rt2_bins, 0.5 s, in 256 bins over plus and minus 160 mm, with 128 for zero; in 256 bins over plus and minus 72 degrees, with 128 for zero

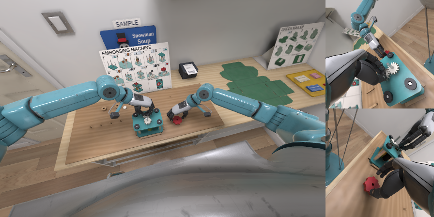R 372 -169 62, 0 0 -100, 15 99 0, 49, tips 15 15 124, 24 79 125, 7 79 125. L 395 0 150, -2 1 -100, -6 100 2, 10, tips 15 -34 124, 24 -59 125, 6 -59 125. Base. Camera 112 -17 621, 52 -13 -85, -24 -97 0

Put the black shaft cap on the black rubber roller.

0 128 128 128 128 128 128 124 128 128 128 128 128 128 128 128 128 128 128 128 127 126 128 255 128 130 129 128 128 128 128 127 129 128 128 128
